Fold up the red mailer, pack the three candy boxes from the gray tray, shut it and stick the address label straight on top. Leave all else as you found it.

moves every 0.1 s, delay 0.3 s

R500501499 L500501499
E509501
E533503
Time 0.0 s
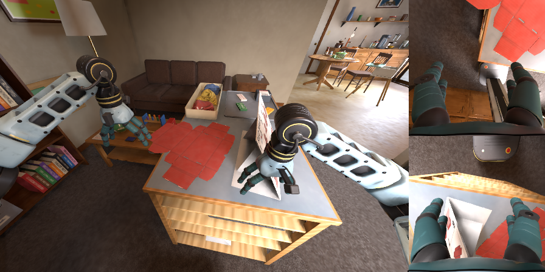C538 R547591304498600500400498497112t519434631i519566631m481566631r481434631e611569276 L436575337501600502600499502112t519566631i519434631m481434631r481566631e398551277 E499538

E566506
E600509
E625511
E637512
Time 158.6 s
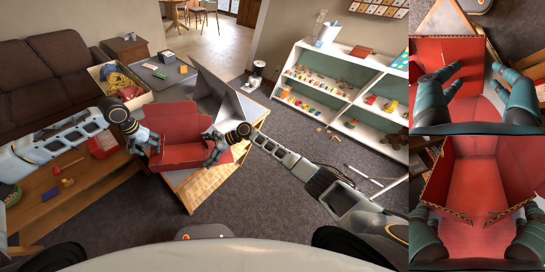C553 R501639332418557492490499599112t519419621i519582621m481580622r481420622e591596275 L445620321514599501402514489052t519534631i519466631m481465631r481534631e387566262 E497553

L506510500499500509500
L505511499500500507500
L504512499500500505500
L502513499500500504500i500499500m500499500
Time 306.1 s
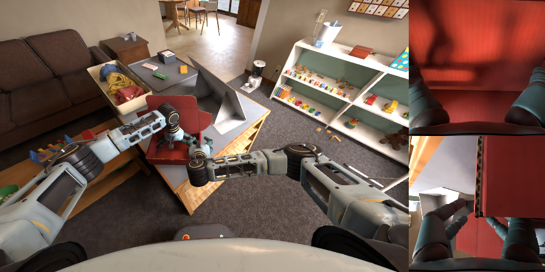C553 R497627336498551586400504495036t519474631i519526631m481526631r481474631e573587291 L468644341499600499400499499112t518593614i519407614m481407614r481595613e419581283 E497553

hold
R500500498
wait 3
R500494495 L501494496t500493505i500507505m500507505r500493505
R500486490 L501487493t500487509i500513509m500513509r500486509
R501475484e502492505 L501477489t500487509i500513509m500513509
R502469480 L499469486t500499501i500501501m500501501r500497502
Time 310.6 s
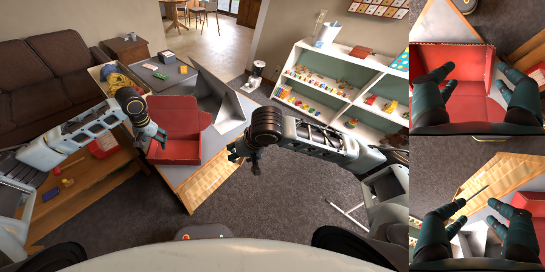C553 R536608309497598520400498493036t519474631i519526631m481526631r481474631e609573279 L448618327499600499400499501069t519541631i519456631m481457631r481543631e396571272 E497553

L500503501t500497500i500505500m500505500r500495500
Lt500496499i500504499m500504499r500495499
Lt500492498i500510498m500510498r500490498
Lt500500499i500502500m500501500r500499500
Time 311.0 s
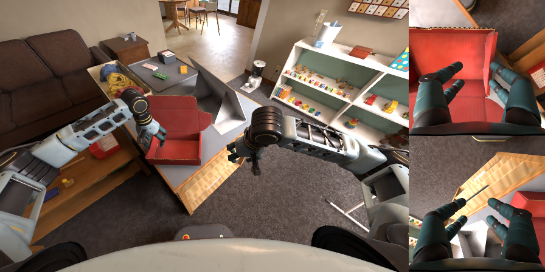C553 R536608309497598520400498493036t519474631i519526631m481526631r481474631e609573279 L447623333499600498400499501044t519529632i519469631m481469631r481531631e399573274 E497553

L501502499t500503501i500499501
L502504500t500504501i500497501
L502506500
L501507500
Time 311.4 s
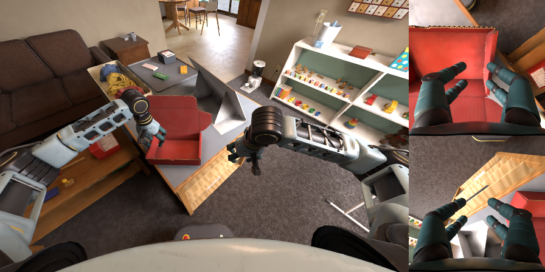C553 R536608309497598520400498493036t519474631i519526631m481526631r481474631e609573279 L447623333499600498400499501033t519524630i519475630m481475630r481525630e399573274 E497553

L500507499
L500507499
L500507499
L500509499
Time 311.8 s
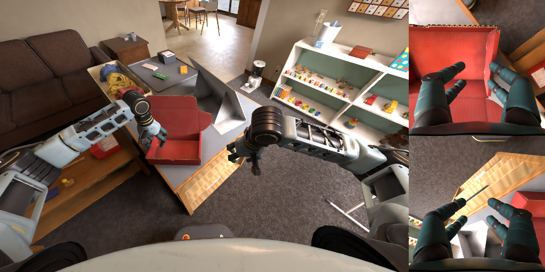C553 R536608309497598520400498493036t519474631i519526631m481526631r481474631e609573279 L447625333499600499400499501039t519528631i519472631m481472631r481528631e400574274 E497553

hold
R499501500
hold
hold
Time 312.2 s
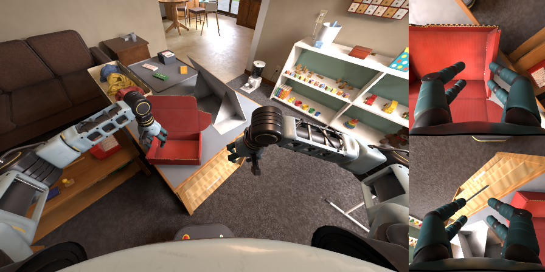C553 R536608309497598520400498493036t519474631i519526631m481526631r481474631e609573279 L447626334498600499400498501039t519528631i519472631m481472631r481528631e400574275 E497553

R490501503499500500500 L500501499
R480501507497501500500 L501494499r500501501
R468502512495501500500e469498529 L506491499t500500501
R460503515493502500500e463490535 L512490499e504494507
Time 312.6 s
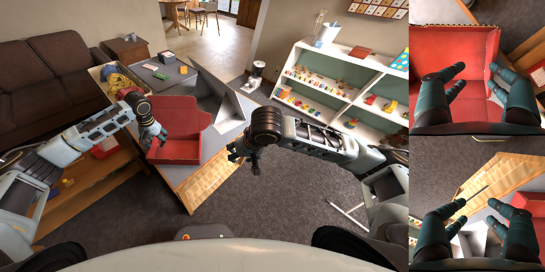C553 R536608309497598520400498493036t519474631i519526631m481526631r481474631e609573280 L447626334498600499400498501039t519528631i519472631m481472631r481527631e400574276 E497553

R457505518492503500500e460485536 L523495499
R458507521492503500500 L532500499
R461509523492503500500 L535508499
R464511524492503501500 L534514499
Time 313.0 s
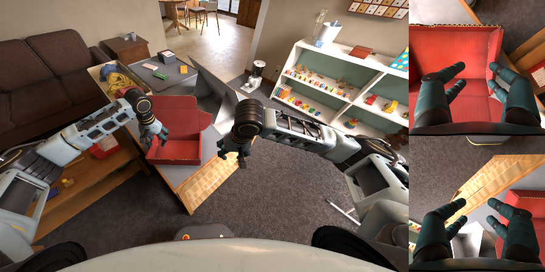C553 R526609312498599514400498495036t519474631i519526631m481526631r481474631e601573286 L450623333499600499400499501039t519528632i519472631m481472631r481529632e401573275 E497553

R466513524493503501500 L530521498
R469515524494502501500 L526526497
R475520526 L519530497
R481524529 L513532497
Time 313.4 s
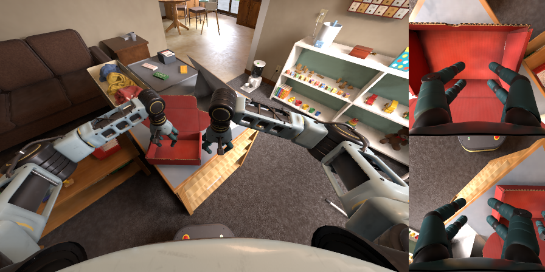C553 R513611320499600504400499499036t519474631i519526631m481526631r481474631e587571295 L461625333499600498400499501039t519528632i519472631m481472631r481529632e406574280 E497553

R488525528 L508529498
R494522523 L505524498
R498515514
R500508506 L501507499
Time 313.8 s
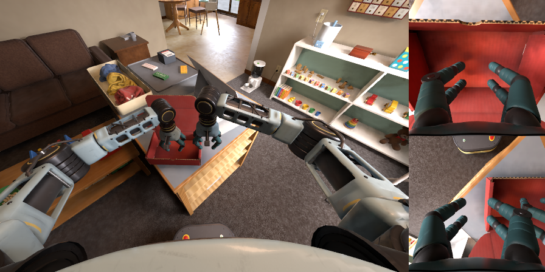C553 R504618329499600499400499500036t519474631i519526631m481526631r481474631e575572298 L467635333499600498400499501039t519528632i519472631m481472631r481529632e412578281 E497553

hold
R501501500
L500501499
hold
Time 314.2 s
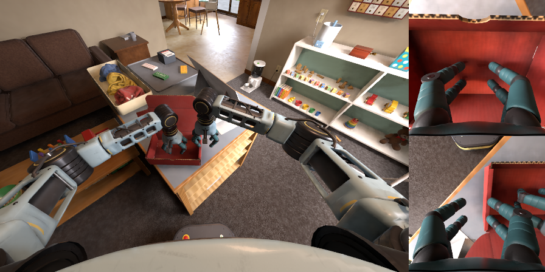C553 R503622334498600499400498500036t519474631i519526631m481526631r481474631e571573299 L468639333499600498400499501039t519528632i519472631m481472631r481529632e413580280 E497553

R500502499 L500502499t500511499i500488500m500489500r500511499
R500505499 L501503498t500523499i500476500m500477500r500523499
R499507499 L501505498t500533500i500467500m500467500r500533500
R500508499 L501507498t500536495i500462495m500462495r500537495
R500508499 L500509499t500536487i500460486m500460486r500540486
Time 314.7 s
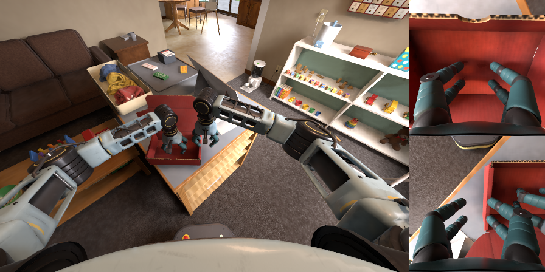C553 R503622334498600500400498500036t519474631i519526631m481526631r481474631e572573299 L468640333499600499400499501050t519534631i519467631m481467631r481533631e413580280 E497553

R500508499 L501511499t500530483i500465481m500464481r500535481
R500507499 L502511499t500521486
R501506499i500500501m500500501 L504510499m500488491
R501507499 L505508500i500495496
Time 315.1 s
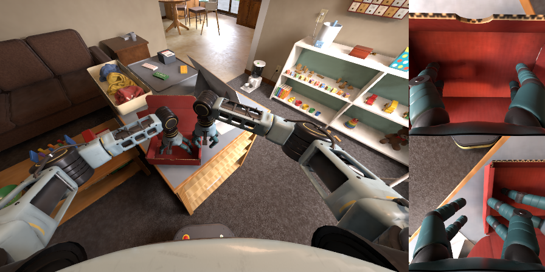C553 R503625334498600500400498500036t519474631i519526631m481526631r481474631e571574298 L468642333499600498400499501112t518579624i519423625m481423625r481577625e413581280 E497553

R501508499i500501501m500501501 L506506500
L506504500
R502509499m500502501 L507502500
Ri500502501 L506501500
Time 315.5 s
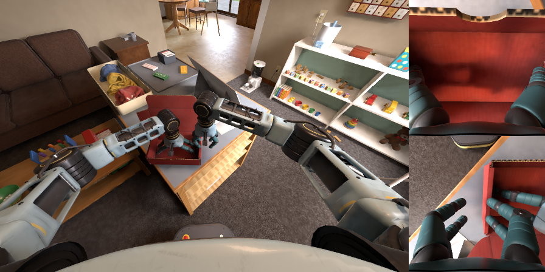C553 R503625335497600500400497500034t519474631i519525630m481525630r481474631e571575299 L469645333499600498400499501112t518594613i519407614m481406613r481593614e415582281 E497553

R502509499i500503502m500503502 L506501500
hold
hold
Ri500504502m500504502 Li500498498m500498498
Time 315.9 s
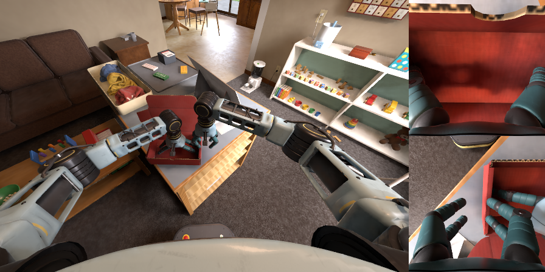C553 R503625335497600500400497500034t519474631i519525630m481525630r481474631e572575299 L471645333499600499400499501112t518594613i519407614m481406614r481593614e416583281 E497553

Ri500505502m500505502 L504502500i500497497
Lm500497497
Ri500506502m500506502 Li500496496
Lm500496496
Li500495495
Ri500507502m500507502 L503501500m500495495
Ri500507503 L500500500i500494494
L496498500m500495494
Ri500507503m500507503 L492496500i500494494m500495494
L490495500m500496496
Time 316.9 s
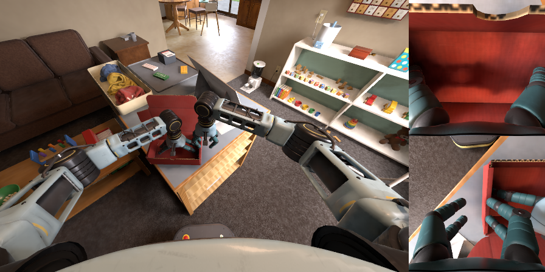C553 R503625335496600500400496500034t519474631i519524630m481524631r481474631e572575299 L471645334500600499400500501112t518594613i519408615m481407614r481593614e417583282 E497553

Ri500506502m500506502 L489496500m500496497
L490498500i500501501m500497498
L492500501i500503503
L494501500
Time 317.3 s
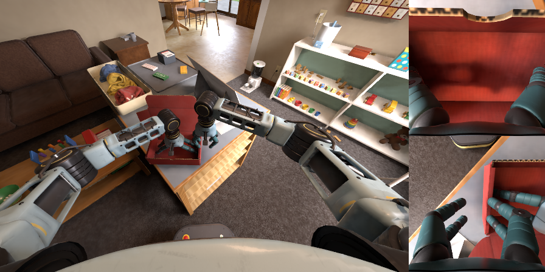C553 R503625335496600500400496500036t519474631i519527632m481527632r481474631e571575299 L469644333499600499400499501112t518594613i519403610m481408615r481593614e414582281 E497553

Ri500504501m500504501 L495503500i500502502
L496504500
L496506500t500502498r500502498
L496507500r500503498
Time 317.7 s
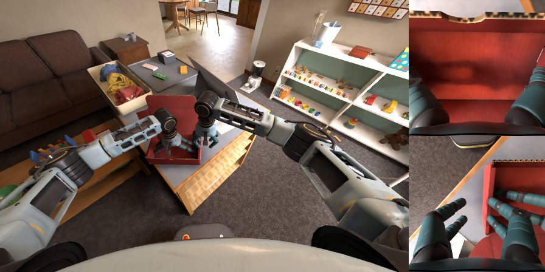C553 R503625335496600500400496500037t519474631i519527632m481527632r481474631e572575299 L466643334499600499400499501112t519593614i519404612m481405612r481593614e413582280 E497553

Ri500502500m500502500 L496507500t500503497r500503497
L496507500
Rm500501500 Lr500504496
Ri500501501 Lt500504497
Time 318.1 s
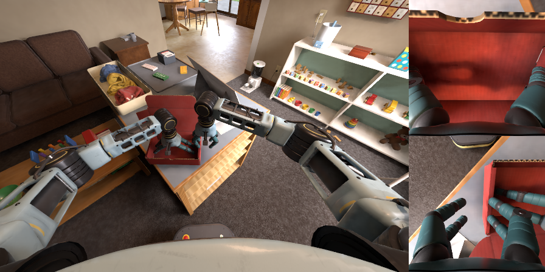C553 R502625335496600500400496500038t519474631i519528632m481528632r481474631e571575299 L466644334498600499400498501112t519593614i519405612m481405613r481593614e412582280 E497553

Rm500501501 Lr500504495
Lt500504496
Ri500501501m500501501 Lr500504495
Lr500504495
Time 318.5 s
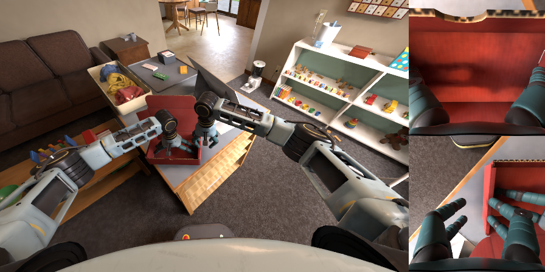C553 R502625335496600500400496500037t519474631i519528631m481528631r481474631e571575299 L466645333498600499400498501112t518593614i519405612m481405613r481593614e412582280 E497553

Ri500500501m500500501
Ri500500502m500500502 Lt500504496r500504495
hold
Ri500500502 L495503501r500503497
Rm500500501 L494503501t501505495r500503498
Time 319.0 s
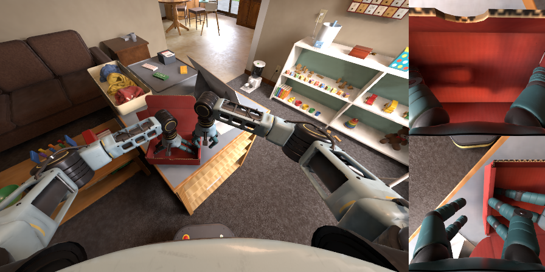C553 R502625335496600500400496500037t519474631i519527631m481527631r481474631e571575299 L466645333498600499400498501112t518594613i519405612m481405613r481594613e412582280 E497553

Ri500500501 L493504501
L493505500t501505494
Ri500499501 L494506500
hold
L495507500t500506493r500503497
Rm500499500 Lt500508492r500504495
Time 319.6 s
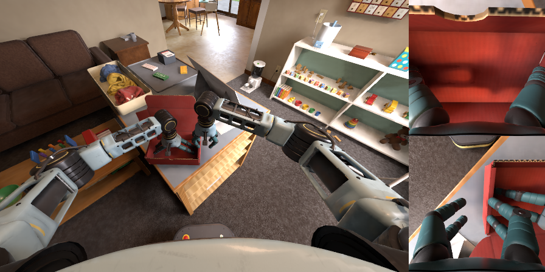C553 R502625335495600500400495500037t519474631i519527632m481527632r481474631e571575299 L465645333498600499400498501112t519593614i519405612m481405613r481593614e412582280 E497553

Ri500498500 Lt500508493r500505494
Lt500505495r500506493
Rm500498500
Lt499504495r500505494
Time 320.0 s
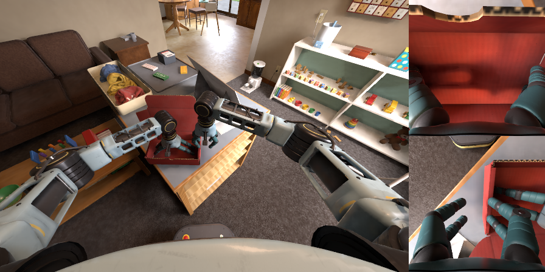C553 R502625335496600500400496500036t519474631i519527632m481527631r481474631e571575299 L465646333498600499400498501112t519592615i519405612m481405613r481591616e413583280 E497553

Lr500505495
Ri500497501m500498501 Lt500507493r500507493
Lt500508492r500508492
R502508499 L498502501t500509491r500509491
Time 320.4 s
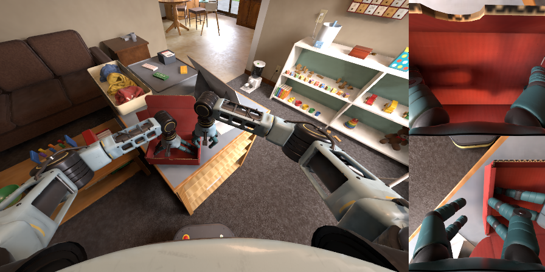C553 R502625335496600500400496500036t519474631i519527631m481527631r481474631e571575299 L465646333498600499400498501112t519591615i519405612m481405613r481591616e413583280 E497553

R502503499 L501499501r500509491
R504497499 L503495500t500508491r500508491
R511491498 L503485499t500506493r500506493
R517487497i500496499m500497500 L502476497r500505494
R519487495 L502466496e494485505
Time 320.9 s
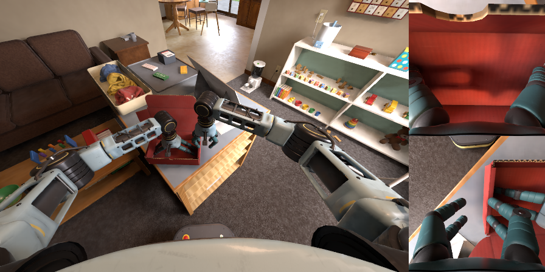C553 R502625335496600500400496500037t519474631i519527632m481527631r481474631e571575299 L465646333499600499400499501112t518594613i519405612m481405613r481594613e413583280 E497553

R516491494i500492498m500499499 L500461495r500504494
R508495494i500486497m500501499 L497459495t500502497r500503495
R501498496i500483497 L494462496t500501498r500502496
R498500497i500480496 L494473498t500502497r500503497
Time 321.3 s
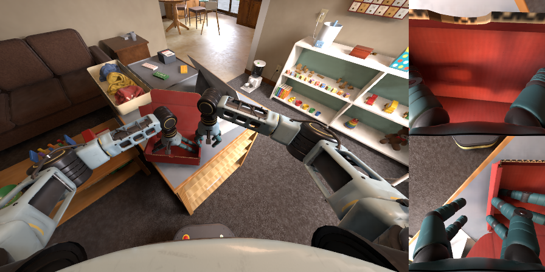C553 R507622333497600500400497501044t519474631i519535633m481525632r481474631e576573298 L467639332499600499400499501112t518598609i519405612m481405613r481597611e412581279 E497553

Ri500479496 Lt500503496r500502497
Ri500489497 Lt500503497
R500501499i500502500 Lt500502498r500499500
Ri500507502
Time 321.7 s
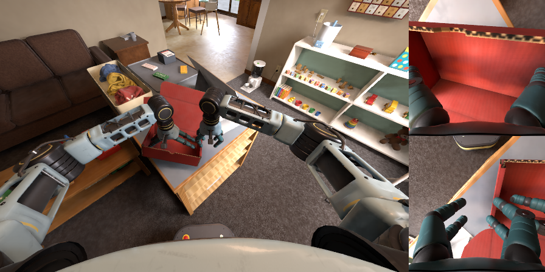C553 R508620332498600500400498501040t519474631i519530632m481526631r481474631e576573298 L466627331499600499400499501112t518594613i519405612m481405613r481594613e409576281 E497553

hold
R493501499i500504501 L494495499t500487508i500514509m500514509r500488508
R482500499 L484485499t500487509r500487508
R468500500 L469480500t500487508i500513508r500487508
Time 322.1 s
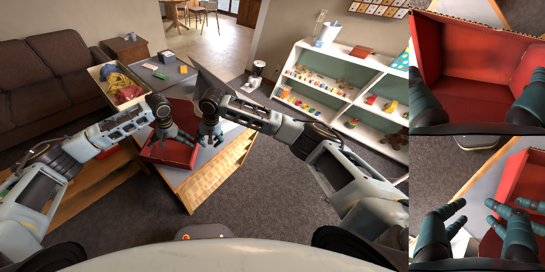C553 R508620332498600500400498500031t519474631i519522630m481526631r481474631e576573298 L466626331499600499400499501112t518593614i519405612m481405613r481591616e409576281 E497553

R455501500 L454483501t500489507i500512507m500510505r500490506
R447502502 L444490503t500488507i500512508m500511507r500487508
R443504503e443490503 L440497504t500488507i500512508m500512508r500488507
R443507504 L445501504t500489504i500511506m500511507r500488505
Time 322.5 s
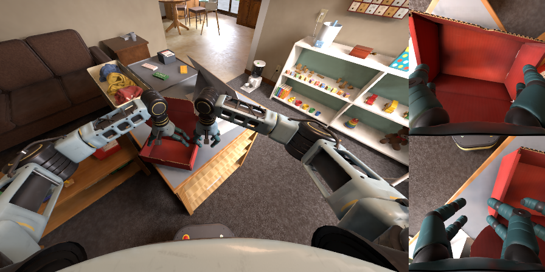C553 R503620332498600499400498500035t519474631i519526631m481526631r481474631e571573299 L461622331499600499400499501112t518581622i519418621m481418621r481580623e406574279 E497553

R445513504 L453505503t500489502i500512503m500512504r500488502
R451520503 L465506502t500486501i500512502m500513502r500489501
R460527501 L477505501t500487500i500514501m500510501r500488500
R472532499 L488504500t500488500i500513500m500512500r500489500
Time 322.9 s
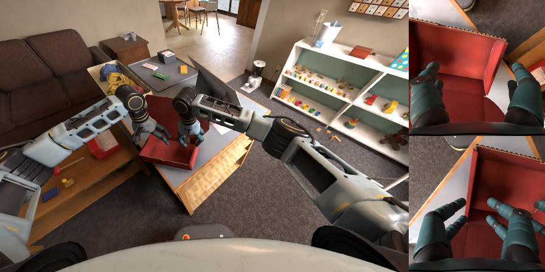C553 R485622334499600499400499500035t519474631i519526631m481526631r481474631e554571300 L443620333500600499400500501112t518566630i519431629m481430629r481567630e397571272 E497553

R483534499 L495504499t500488500i500512500m500512500r500489500
R492531499 L500505499t500488500i500511500m500512500r500489500
R497525499 L501504499t500488500i500512500m500512500r500489500
R500517499 L501503499t500488500i500512500m500512500r500489500
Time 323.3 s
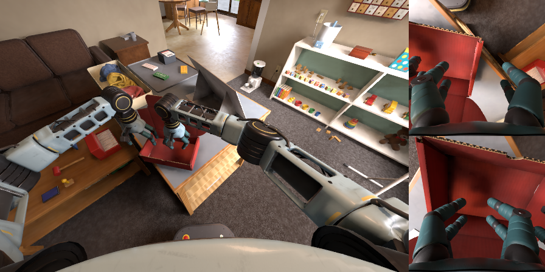C553 R471629334499600499400499500035t519474631i519526631m481526631r481474631e537570295 L433621333500600499400500501088t518550631i519446631m481443631r481553631e394570269 E497553

Lt500489500i500511500m500512500r500489500
Lt500495500i500512500m500512500r500489500
Lt500499500i500501500m500503500r500499500
R501501499 Lt500492498i500511498m500511498r500489498
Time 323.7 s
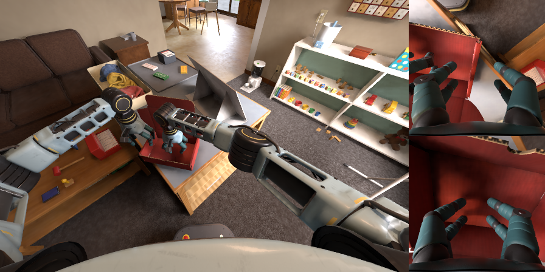C553 R468638334498600499400498500035t519474631i519526631m481526631r481474631e532573292 L433622333499600498400499501059t518535631i519460631m481458631r481540631e393570268 E497553

Lt500498500i500504500m500505500r500496500
Li500501500m500502500r500498500
Li500500501m500501501r500500501
Lm500501500
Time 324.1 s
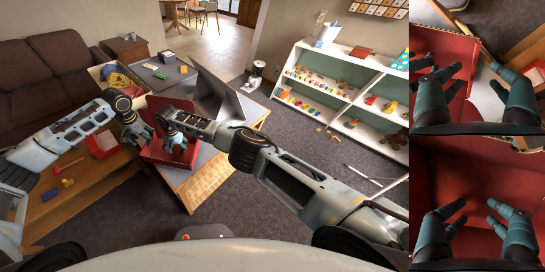C553 R468639334498600500400498500035t519474631i519526631m481526631r481474631e532573292 L433622333499600499400499501044t518528631i519468631m481467631r481532631e393570268 E497553

R502500499 L502500499i500501500r500499500
hold
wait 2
R500500498502502500500 L500501501500502500500
R498500497504504501500 L499501503500504500500
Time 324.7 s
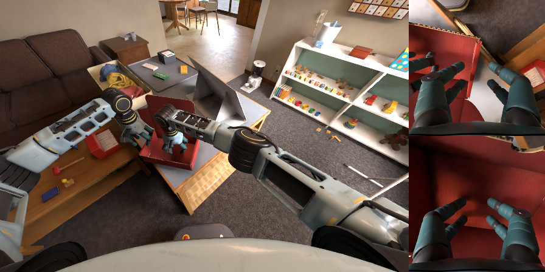C553 R468639334498600500400498500035t519474631i519526631m481526631r481474631e532573292 L433622333499600499400499501040t518528631i519472631m481472631r481528631e393570269 E497553

R496500495506507502500 L497501505500507500500
R494499494508509503500 L495501507500509500500
R492499494510510503500 L494501509500510501500
R491499494510510503500 L494501510500510501500
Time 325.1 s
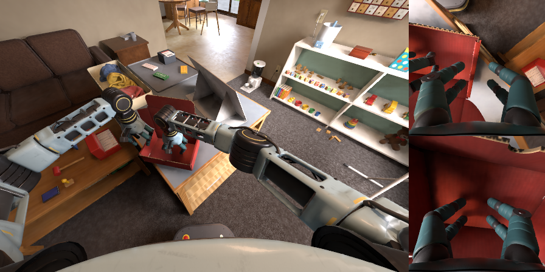C553 R468639334498600502400498503035t519474631i519526631m481526631r481474631e532573292 L432623334499600498400499503039t518528631i519472631m481472631r481528631e394570269 E497553

R492500494509508502500 L495501508501509500500
R494499495507506502500 L496501506501507500500
R497500497504504502500
hold
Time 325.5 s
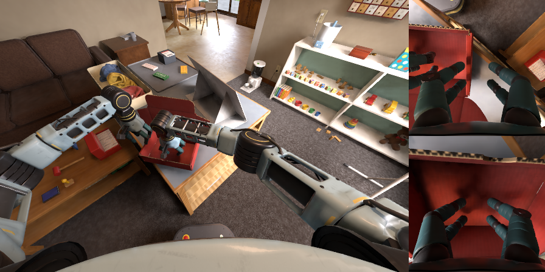C553 R465638333495599513401494513035t519474631i519526631m481526631r481474631e536575293 L430623337499600498401499515039t518528631i519472631m481472631r481528631e395570270 E497553

hold
R501500499500500500500
hold
R501500499
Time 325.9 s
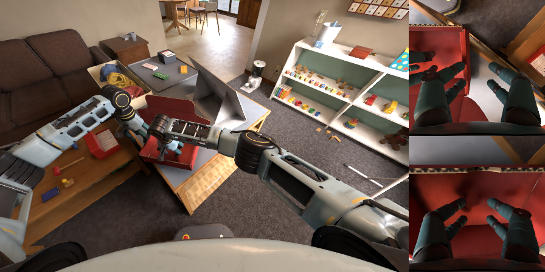C553 R463638332494598518402491518035t519474631i519526631m481526631r481474631e536576292 L429623339499600499402499519039t518528631i519472631m481472631r481528631e395570271 E497553

Rt500487500i500513500m500512500r500488500
Rt500476500i500524500m500524500r500476500 L501502499
R502501499t500466500i500534500m500534500r500466500 L501503499
R502503499t500466497i500536496m500536496r500464496 L501503499
R501506499t500465488i500540486m500540486r500460486 L501503499
